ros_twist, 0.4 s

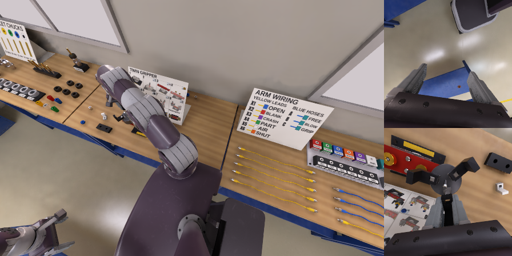R 554 -420 162, 0 0 -100, 87 50 0, 22. L 398 195 182, 0 0 -100, -84 54 0, 89. Base. Head -69 61. Camera -32 -63 859, 17 -46 -87, -93 -36 0

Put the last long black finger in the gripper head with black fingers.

right_twist: {linear: {x: 0.000, y: 0.002, z: -0.009}, angular: {x: 0.00, y: 0.00, z: 0.00}}
right_gripper: {position: 0.000}
left_twist: {linear: {x: 0.000, y: 0.000, z: 0.000}, angular: {x: 0.00, y: 0.00, z: 0.00}}
left_gripper: {position: 0.089}
cmd_vel: {linear: {x: 0.000, y: 0.000}, angular: {z: 0.000}}
head: {pan: 0.00, tilt: 0.00}
